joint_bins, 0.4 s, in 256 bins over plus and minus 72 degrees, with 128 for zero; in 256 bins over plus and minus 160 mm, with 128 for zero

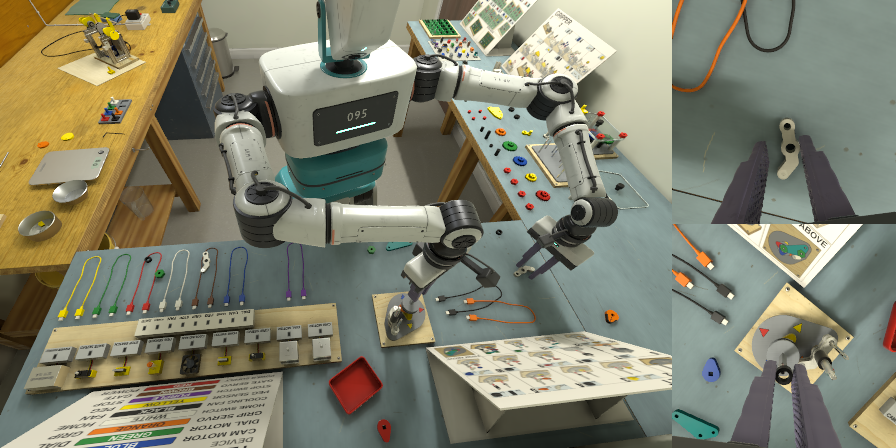R joints 97 8 -94 76 -82 88 56, 489 9 146, 0 0 -100, 21 -98 0, 17. L joints 95 53 -113 78 97 -72 -61, 521 388 30, 0 0 -100, -99 -12 0, 32. Torso joints 367. Base. Camera 663 -285 782, -53 25 -81, 40 92 2

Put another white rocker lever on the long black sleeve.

127 128 128 128 128 127 128 0 128 129 128 129 127 129 129 64 128 128 128 128
